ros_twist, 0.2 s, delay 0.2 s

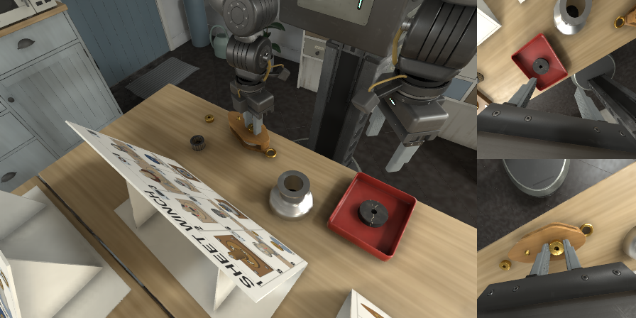R 448 19 58, 0 0 -100, 11 99 0, 27. L 410 319 173, 0 -1 -100, -61 -79 1, 76. Base. Camera 795 387 546, -39 -50 -78, -73 68 -8

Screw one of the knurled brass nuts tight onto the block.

right_twist: {linear: {x: -0.003, y: 0.004, z: 0.000}, angular: {x: 0.00, y: 0.00, z: -2.09}}
right_gripper: {position: 0.001}
left_twist: {linear: {x: 0.000, y: 0.000, z: 0.000}, angular: {x: 0.00, y: 0.00, z: 0.00}}
left_gripper: {position: 0.076}
cmd_vel: {linear: {x: 0.000, y: 0.000}, angular: {z: 0.00}}
